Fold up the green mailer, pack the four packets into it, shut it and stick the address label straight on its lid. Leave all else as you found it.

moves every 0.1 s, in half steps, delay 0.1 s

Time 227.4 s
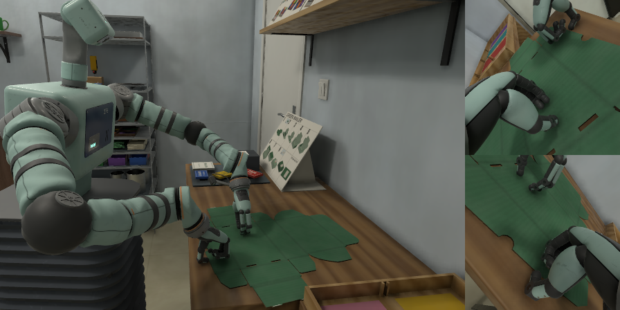C515 R490620424497600499594503534002t513518590i516527566m505537563e436555353 L507614460500600499467500594022t513478604i517443605m504444605e463560544

R505500504 Lt501502500
hold
Lt501502501
Li500499500
Lt501496500i500501500m500501500
Lt500501500m500499500
R503500502 Lt500501500
R505502504 Lm500499500
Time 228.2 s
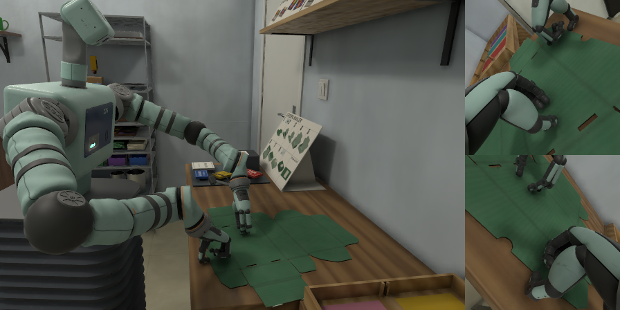C515 R490619424497600499594503534003t513517590i516527566m505537563e436555353 L506614461500600499467500594021t512477604i517444605m503444605e463560544

hold
Lt501501500
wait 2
R503498502 Lt502501501i501499501
R503496502
R503494502
R500492503
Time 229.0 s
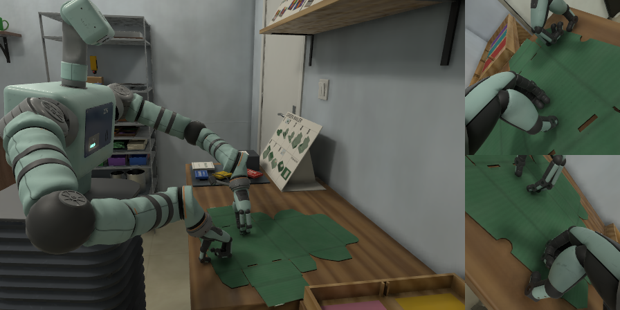C515 R491619424496600499594504534003t513516591i516527566m505537563e436555353 L507614460500600499467501594022t512478604i518444605m503443605e463560545

R500490503
R502490501
R502490501
R500490503
R500492503e506490502 Li500498500
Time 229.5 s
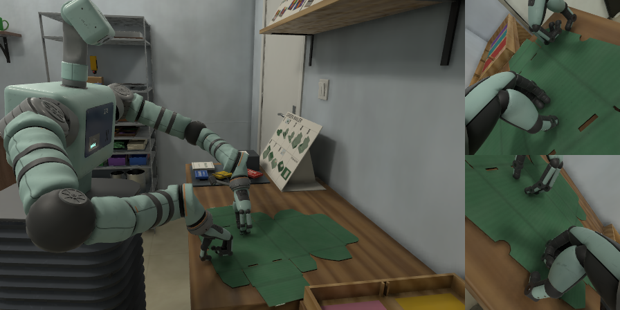C515 R491617424497600499594503534003t514517591i516527566m505537563e437554353 L507614460500600499467501594022t513478605i518444605m503443605e463560545

R500492500
hold
Lt502501500
hold
hold
R498498493 L499494502500498500500t502507500i499493500m500494500
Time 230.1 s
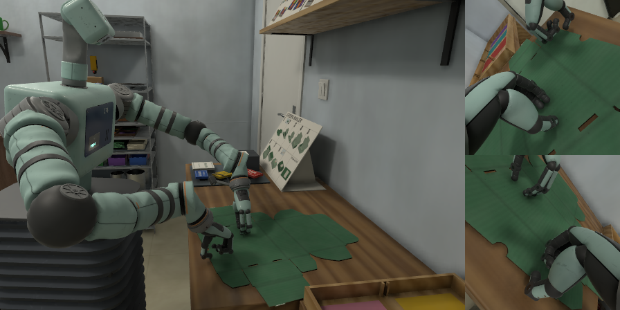C515 R492617424497600499594503534003t514517591i516527566m505537563e437552353 L507614460500600499467501594022t512478604i518443605m503443605e462560544

R495498486500498500500 L500484500500496500500t502514500i499486500m500489500
R493498482 L500484493t500519500i499482500m500484500
R492500484 L501492486500500500500t499518500i500483500m500482500
R494500491 L505496481502500501500t499517500i501484500m500482500
L507498480t499515498i501488499m500483500
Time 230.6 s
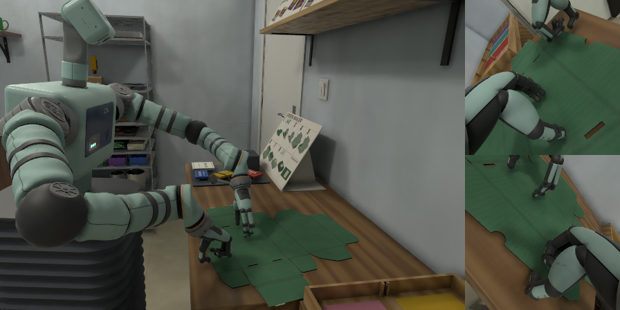C515 R491617420497600500594503534002t514517591i516527566m505537563e434551351 L508613457499600500465500594067t513501605i517420606m503422605e464558541

L506498482i500492499
L505498484503500500500i500495499
L505496484
L505496484t500501500m500499500
L503498490
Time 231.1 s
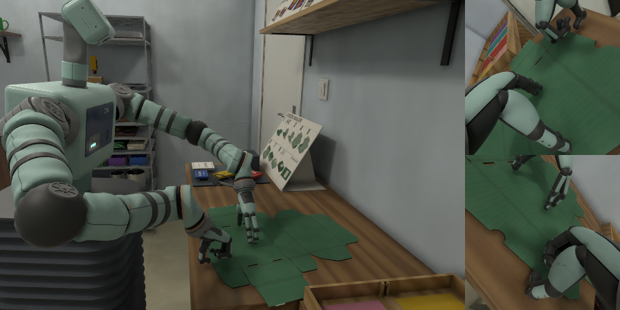C515 R491617420497600500594503534002t514517591i516527566m505537563e434551351 L510613452499600502465498594080t513510603i518412605m503411605e465558535

hold
hold
L498498503
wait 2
L499498502
hold
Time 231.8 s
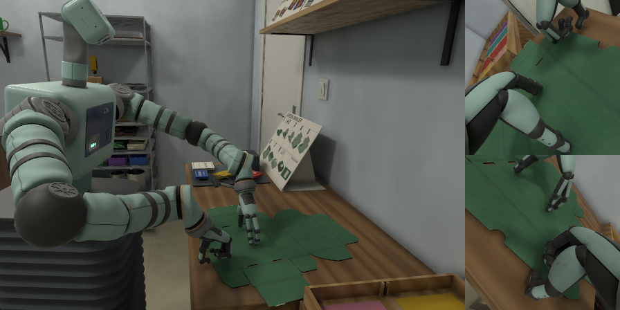C515 R491617420497600500594503534002t514517591i516527566m505537563e434551351 L510613452499600502465498594080t513510603i518412605m503410605e465558534

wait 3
R498500503 L498500503
R498502503 L498506503
R499504502 L499508502
R500506503 L499508502
R500506503 L499508502
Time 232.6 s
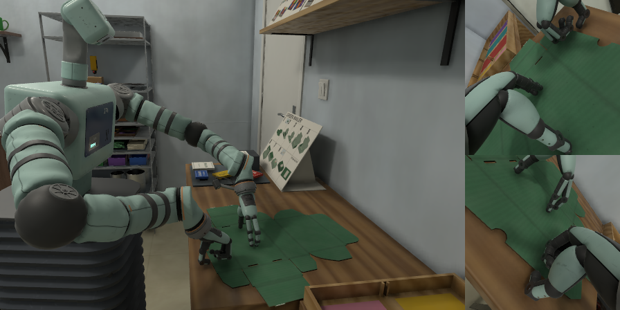C515 R491619420497600499594503534002t514517591i516527566m505537563e435552351 L510614452499600501465499594080t513510603i518412605m504411605e464559534

R499506502
hold
hold
R502500501
hold
hold
Lm499499501
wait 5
Lm499498501
hold
hold
hold
hold
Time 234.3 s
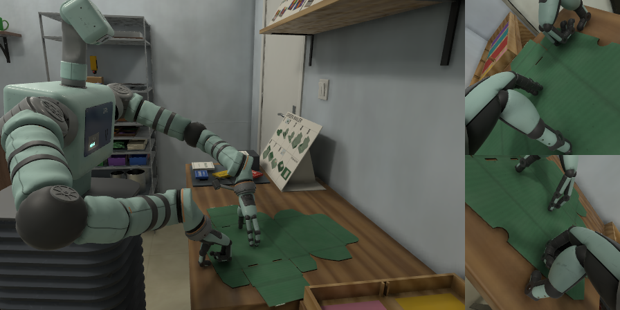C515 R491620420497600499594503534002t513517590i516527566m505537563e435553352 L510614452500600500465500594080t513511603i518412605m503411605e464559534

hold
hold
hold
hold
Lm499497500
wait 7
Lm498497500
hold
hold
hold
hold
R502500501 L500508500505500504500
R503500502 L500510500508500503500
R505500504
R508500503 L499510502
R509500502
R509500502 Lm499497501
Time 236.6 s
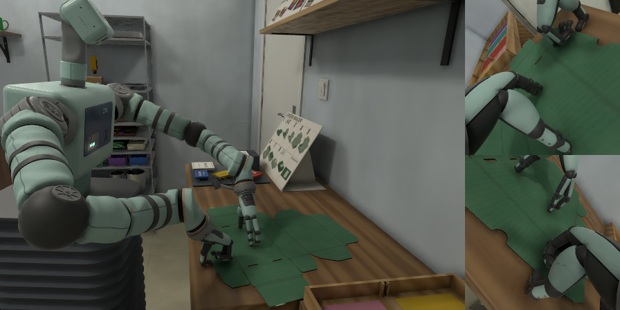C515 R492619421497600499594503534002t513517590i516527566m505537563e436553352 L510614452499600501466499594080t513510603i518412605m503410605e464559533

R506498502
R504494501
R504490501
R503488502 Lm500499501
R502486501
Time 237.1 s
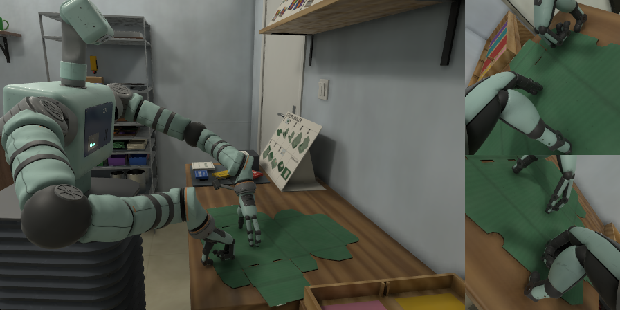C515 R493618421497600499594503534004t514516591i516527566m505537563e436552352 L511614452499600501465499594080t513511603i518412605m503408605e464559533

R503484502 Lm500501501
R503482502
R503484502 Lm500502501
R503484502 Lm500503501
R505484504
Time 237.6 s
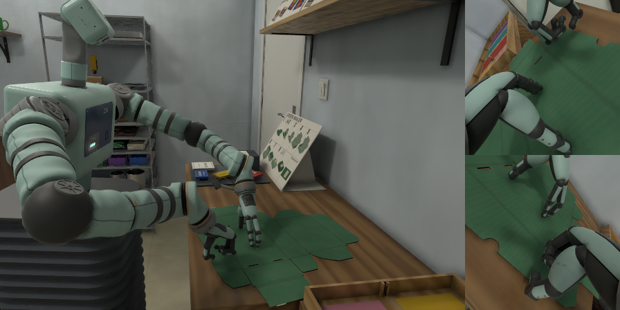C515 R494615422497600499594503534003t514517591i516527566m505537563e437550352 L511614452499600501465499594080t513511603i518412605m503408605e464559533

R508484503
R508484503 Lm500504502
R508484503
R509482504 Lm501505502
R509484504
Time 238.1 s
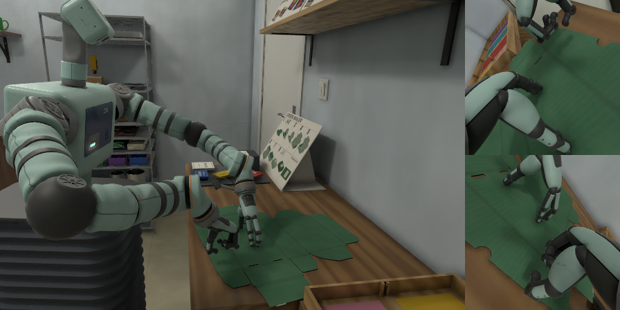C515 R496611422497600499594503534002t514517591i516527566m505537563e438548353 L511614452499600501465499594080t513511603i518412605m503408605e464559533

R508486503 Lm501506502
R503492502
R502496501
Lm501507502
hold
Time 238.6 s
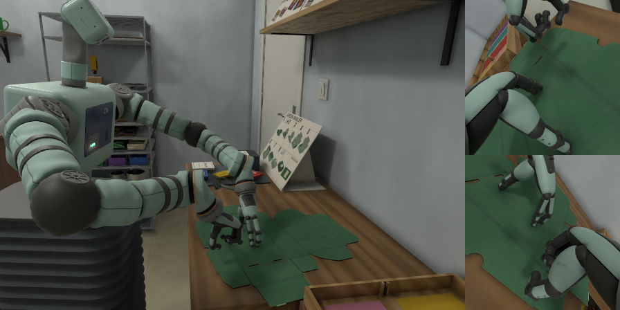C515 R497609423497600500594503534002t514517591i516527566m505537563e439547353 L511614452500600501465499594080t513511603i518412605m503409605e464559533

hold
Lm501508502
hold
hold
Lm501508502
Lm501509502
hold
hold
hold
Lm501510503
hold
hold
hold
Lm501510502
Lm501511502
hold
hold
hold
hold
Lm501511502
hold
hold
hold
Lm501512501
hold
hold
Lm502512502
hold
hold
hold
hold
Lm501513503
hold
hold
hold
hold
hold
hold
Lm502513502
hold
Lm502514502
hold
hold
hold
hold
hold
hold
hold
hold
Lm501514502
hold
hold
hold
hold
hold
hold
hold
Lm501515502
hold
hold
hold
Lm502515502
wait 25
Lm501516501
hold
hold
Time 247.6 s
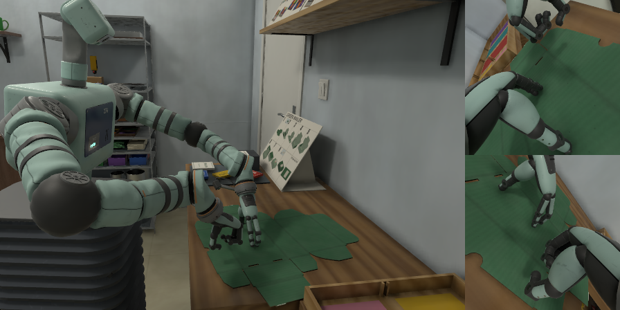C515 R497609423497600500594503534002t514517591i516527566m505537563e439547353 L511614451500600501465499594080t513510603i518412605m504414605e464559533

Lm501513502
Lm500510502
Lm500509502
Lm500508502
hold
Lm501507502
Lm501506502
hold
Lm500505502
hold
Lm500504502
Lm500503502
hold
Rt497499503 Lm500502502
Rt493496507
Rt493494506 Lm500501502
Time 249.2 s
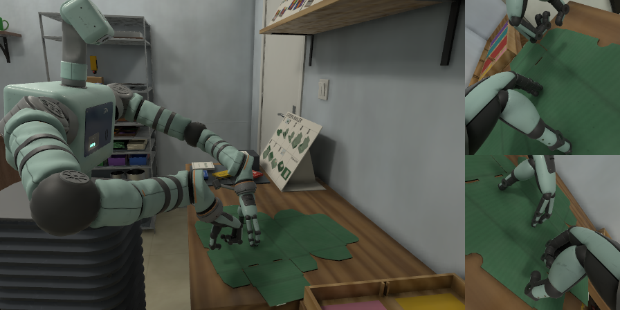C515 R497609423497600499594503534003t511516594i516527566m505537563e439547353 L511614452500600501465499594080t513510603i518412605m504413606e464559533

Rt495493506
Rt496491505 Lm500500501
Rt497491504
Rt497489503 Lm499499501
Rt498490501 Lm499499501
Rt498491501 Lm499498500
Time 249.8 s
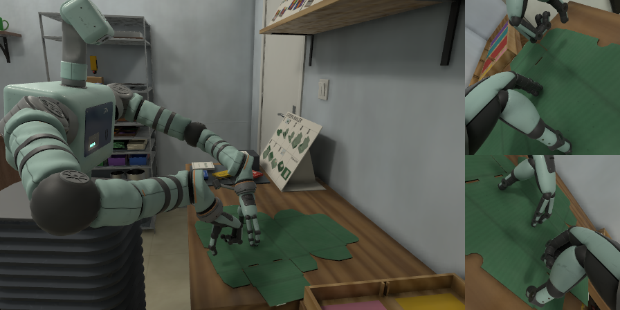C515 R497609423497600499594503534019t503501602i516527566m505537563e439547353 L511614452500600501465499594080t513510603i518412605m504413606e464559533

Rt499493500
Rt499494500 Lm499497500
Rt499494499
Rt499494499
Lm499497501
Lm499496501
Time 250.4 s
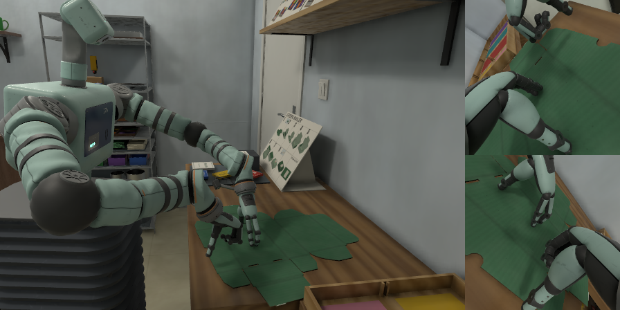C515 R497609423497600499594503534032t501488601i516527566m505537563e439547353 L511614452500600501465499594080t513510603i518412605m504412605e464559533

hold
R501500498
Lm499495500
hold
hold
Lm499494500
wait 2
Lm499494499
R500498500
Lm499493499
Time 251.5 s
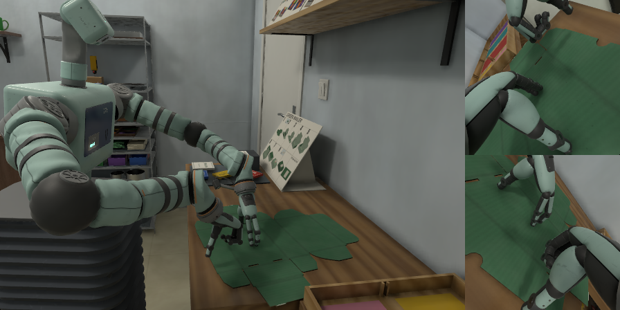C515 R497609423497600499594503534032t501487600i516527566m505537563e439547353 L510614452499600501465499594080t513510603i518412605m503411605e464559533

hold
Lm498493500
hold
L498510499
hold
Lm498492500
hold
hold
hold
Lm499495500
hold
hold
Lm499496500
hold
hold
Lm500496500
hold
Lm500497500
hold
hold
hold
Lm499498500
hold
hold
hold
hold
Lm500499501
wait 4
Lm500499501
Lm500500501
hold
hold
R498508506498498503500
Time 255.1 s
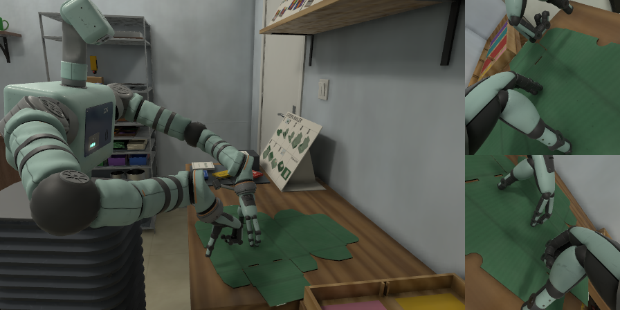C515 R497609423497600499594503534032t501487600i516527566m505537563e439547353 L511614452499600501465499594080t513510603i518412605m503410605e464559533

R497516513497498508500 Lm500500502
R497518513497500508500
R499520512497500508500
R500516507 Lm500500501
R499512502
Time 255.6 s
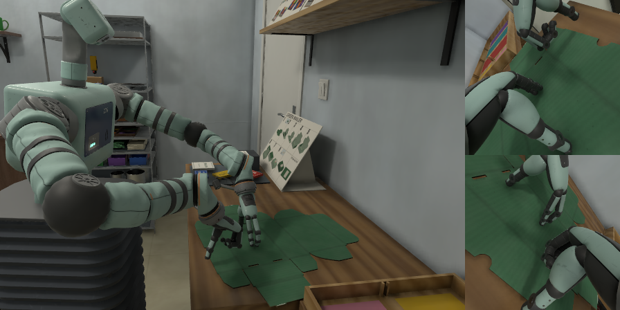C515 R497614425491600497593510535032t501487600i516527566m505537563e442550357 L511614452500600501465499594080t513510603i518412605m503410606e464559533

R498510499 Lm500501501
R501510498
R501510498
R500510500
R500508500
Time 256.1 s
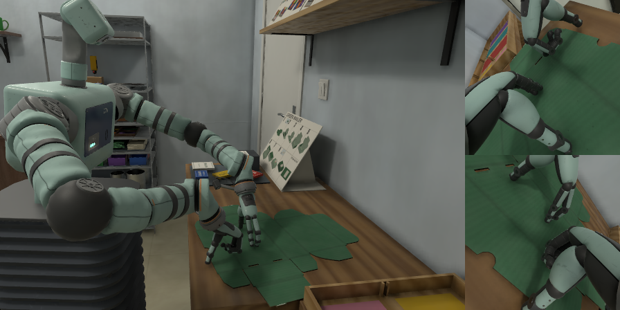C515 R497617425491600497593510535032t501487600i516527566m505537563e442552357 L511614452500600501465499594080t513510603i518412605m503410605e464559533

R500506500
hold
R500500500t497503501
Rt494507501
Rt494509501
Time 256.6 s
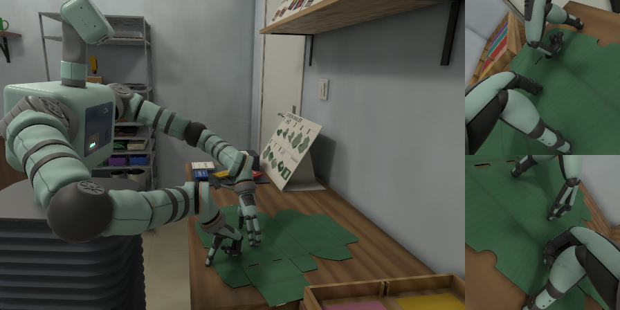C515 R497618425491599497593510535032t499488600i516527566m505537563e442553357 L511614452500600501465499594080t513510603i518412605m503410605e464559533

Rt494509500 Lm500502501
hold
Rt498509502
Rt500508502 Lm500502501
hold
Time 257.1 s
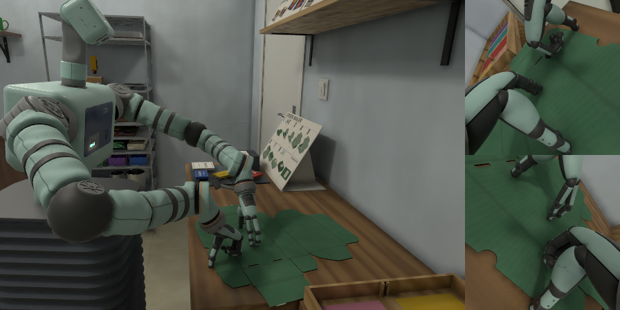C515 R497618425490599497593510535026t493493600i516527566m505537563e442553357 L511614452500600501465499594080t513510603i518412605m503410605e464559533

hold
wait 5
Lm501503501
hold
hold
hold
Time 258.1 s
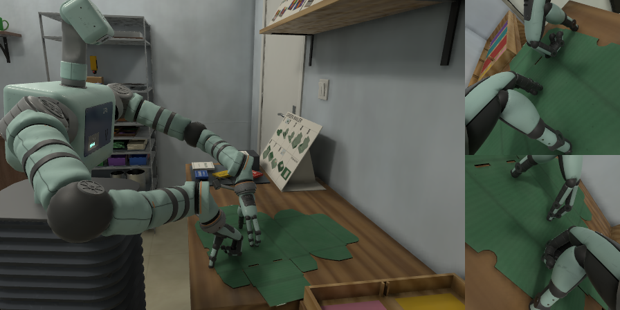C515 R497618425490599496593510535026t493494601i516527566m505537563e442553357 L511614452500600501465499594080t513510603i518412605m504410605e464559533

hold
Lm501503502
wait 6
Lm500504502
hold
hold
hold
Lm501504502
hold
R502502501
R503502502
R503502502
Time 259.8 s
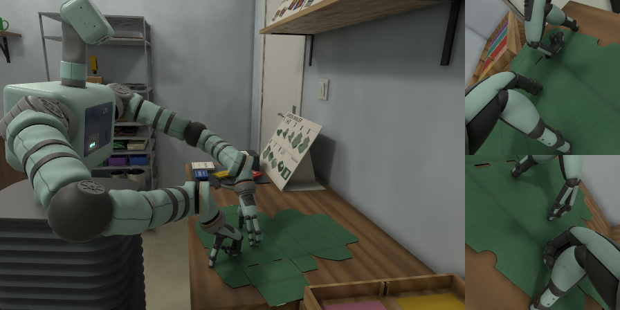C515 R497618425490599496593510535026t493493600i516527566m505537563e442553358 L511614452500600501465499594080t513510603i518412605m503410605e464559533

R505502504
R505502504
R505500504
R508500503
R508500503
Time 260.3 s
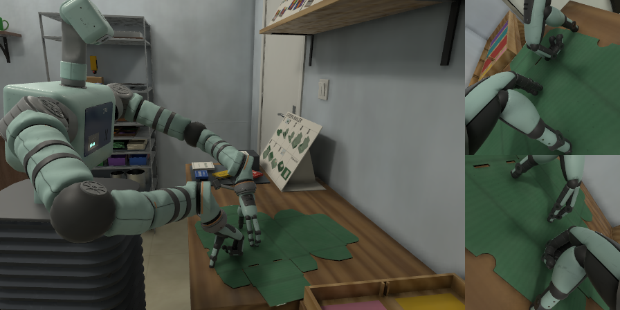C515 R498619426490599497593510535029t492491599i516527566m505537563e443553358 L511614452500600501465499594080t513510603i518412605m503410605e464559533

R506498505
R509498504
hold
R505498504
hold
Lm501504501
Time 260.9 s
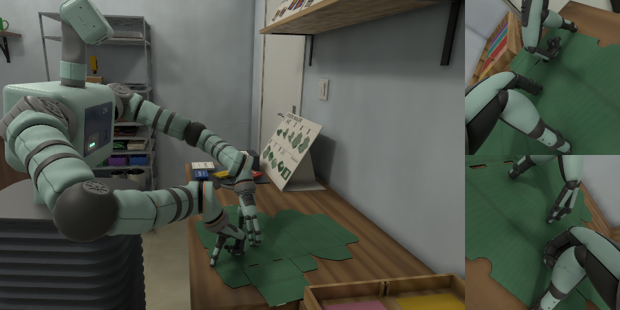C515 R499619426490599496593510535031t492489599i516527566m505537563e444553359 L511614452500600501465499594080t513510603i518412605m503410605e464559533

hold
hold
hold
hold
hold
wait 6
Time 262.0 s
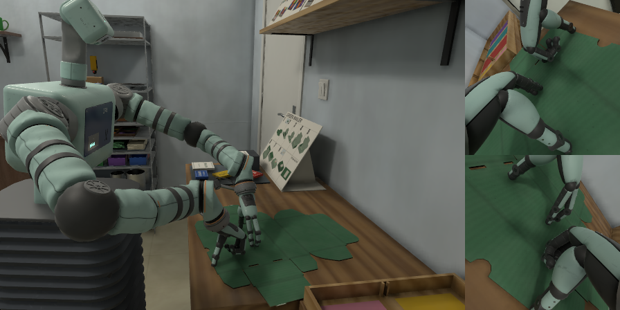C515 R499618426490599496593511535029t492491599i516527566m505537563e444553359 L511614452500600501465499594080t513510603i518412605m503410605e464559533

hold
hold
hold
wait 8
Lm501504502
hold
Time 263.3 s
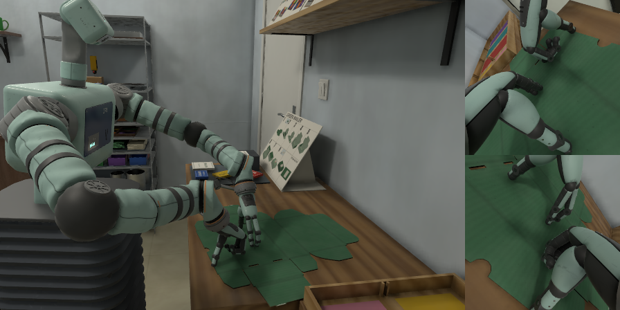C515 R499618426490599496593511535029t492491599i516527566m505537563e444553359 L511614452500600501465499594080t513510603i518412605m503410605e464559533

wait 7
Lm502504502
hold
hold
R502500501
R502498501
R500496500
R501496498
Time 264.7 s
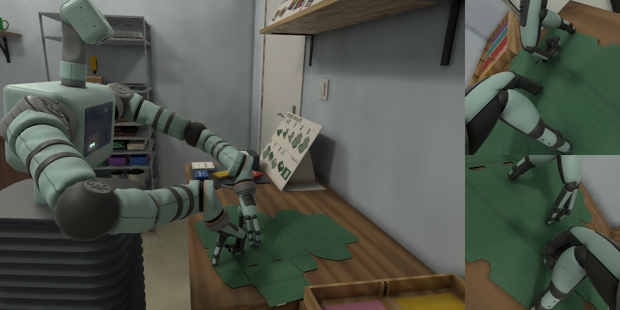C515 R499618427490599496593510535027t492493600i516527566m505537563e444553359 L511614452500600501465499594080t513510603i518412605m504410605e464559533

R501494498 Lm501504501
R500494500
R500496500
hold
Lm500504502
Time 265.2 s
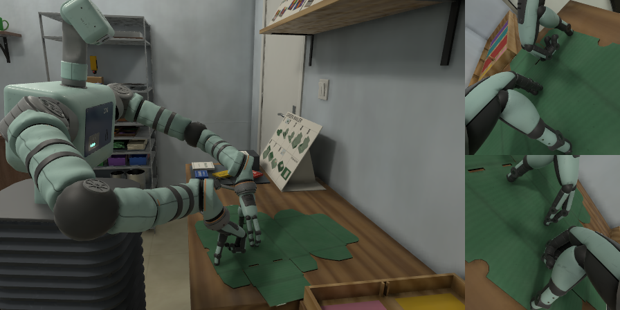C515 R499617426491600497593510535021t493499602i516527566m505537563e444552359 L511614452500600501465499594080t513510603i518412605m504410605e464559533

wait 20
Lm500504501
hold
hold
hold
R499498502
hold
hold
hold
Lm501504502
hold
hold
hold
hold
hold
hold
Lm500504502
hold
hold
hold
hold
hold
Lm501503502
hold
hold
hold
hold
hold
hold
hold
hold
hold
hold
hold
Lm500503501
hold
hold
hold
hold
hold
hold
hold
hold
hold
hold
hold
hold
hold
hold
hold
hold
Lm500503502
hold
hold
hold
hold
hold
hold
hold
hold
Lm501503501
hold
hold
hold
hold
hold
hold
hold
hold
hold
hold
hold
Lm500503502
hold
hold
hold
hold
